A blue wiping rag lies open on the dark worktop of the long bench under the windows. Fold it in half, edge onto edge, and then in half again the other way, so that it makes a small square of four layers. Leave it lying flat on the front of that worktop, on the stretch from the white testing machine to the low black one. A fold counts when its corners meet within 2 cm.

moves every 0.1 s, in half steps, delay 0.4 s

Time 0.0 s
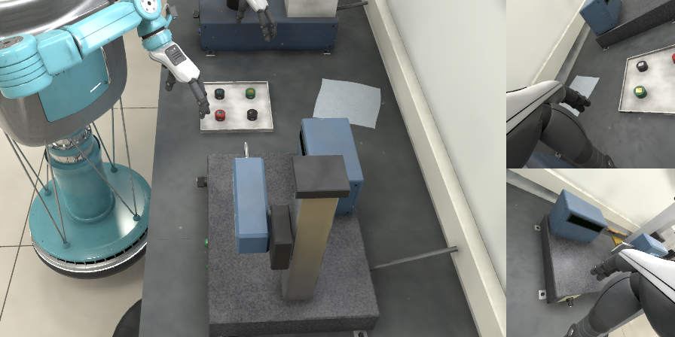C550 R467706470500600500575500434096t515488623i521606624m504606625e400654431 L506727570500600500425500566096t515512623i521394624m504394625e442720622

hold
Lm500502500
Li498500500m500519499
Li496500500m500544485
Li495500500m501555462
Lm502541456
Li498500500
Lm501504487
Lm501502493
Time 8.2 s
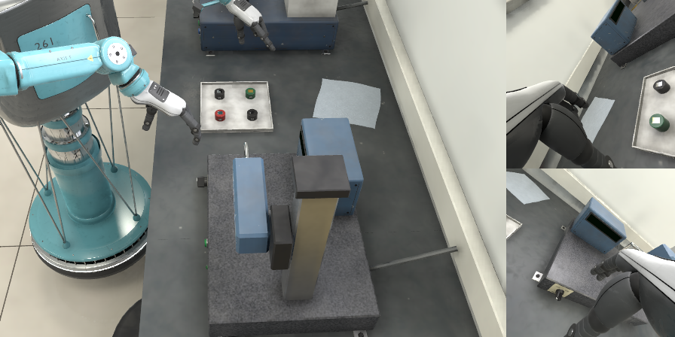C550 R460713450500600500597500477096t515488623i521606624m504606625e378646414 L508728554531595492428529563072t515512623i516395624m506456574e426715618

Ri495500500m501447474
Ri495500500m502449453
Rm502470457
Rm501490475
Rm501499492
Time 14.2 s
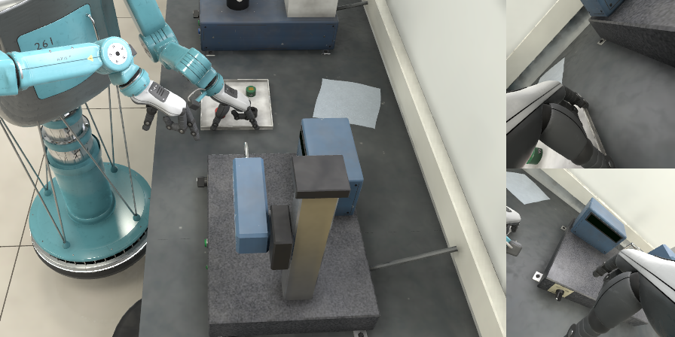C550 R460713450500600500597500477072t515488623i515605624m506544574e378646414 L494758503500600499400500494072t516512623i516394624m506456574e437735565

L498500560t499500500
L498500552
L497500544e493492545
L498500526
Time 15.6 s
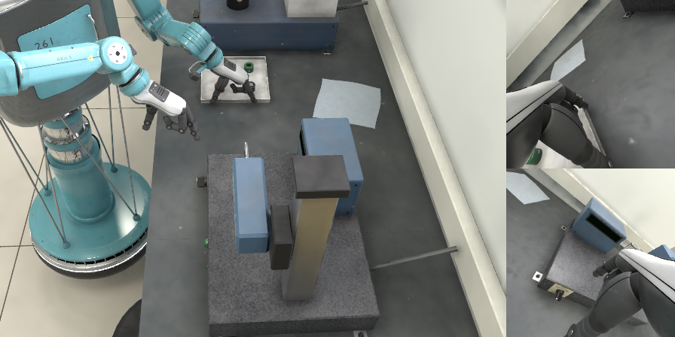C550 R460713450500600500597500477072t515488623i515605624m506544574e378646414 L493758527499600500400499494072t515512623i515394624m506456574e432733585

L573484479501500490500
L585490482501500486500
L591494485501500486500
L593496487499500486500
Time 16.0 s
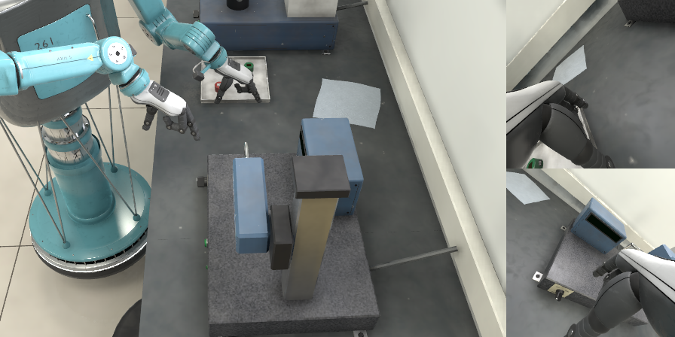C550 R460713450500600500597500477072t515488623i515605624m506544574e378646414 L499753522501600500400501493072t515512623i515394624m506456574e440733577

L594496493499502486500
L594496501499504488500e548474495
L593498513500510498500
L594502527500516506500
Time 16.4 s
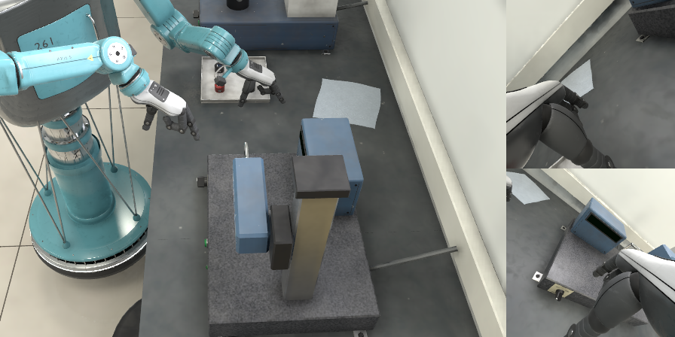C550 R460713450500600500597500477072t515488623i515605624m506544574e378646414 L518751518510599501401510493072t515512623i515394624m506456574e449730571

L593502535501520510500
L593502537499520510500
L593500539499520510500
L591502540501518510500
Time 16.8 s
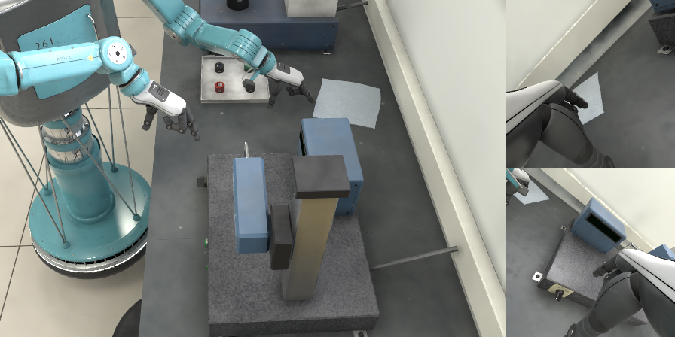C550 R460713450500600500597500477072t515488623i515605624m506544574e378646414 L538751519514599501401514499072t515512623i515394624m506456574e460723571

L589502538501518510500
L583502534501518508500
L556500526498512504500
L523500512
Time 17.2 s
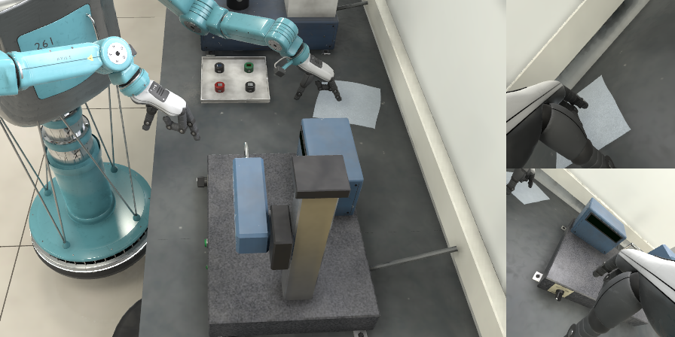C550 R460713450500600500597500477072t515488623i515605624m506544574e378646414 L557751527505600500401505513072t515512623i515394624m506456574e472712570

hold
L502500500
hold
hold
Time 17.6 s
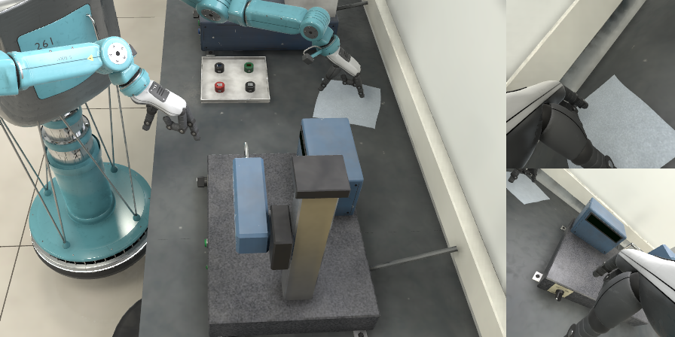C550 R460713450500600500597500477072t515488623i515605624m506544574e378646414 L571751533500600500403500523072t515512623i515394624m506456574e480701565

hold
hold
hold
hold
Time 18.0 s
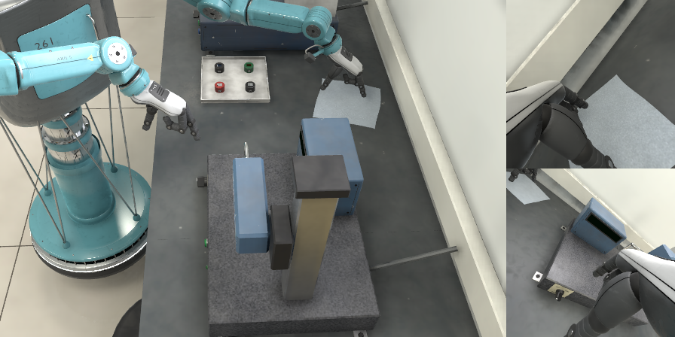C550 R460713450500600500597500477072t515488623i515605624m506544574e378646414 L572751533500600500403500523072t515512623i515394624m506456574e481701565

hold
hold
L506518500502500502500
L510532497
R500500500 L508526497
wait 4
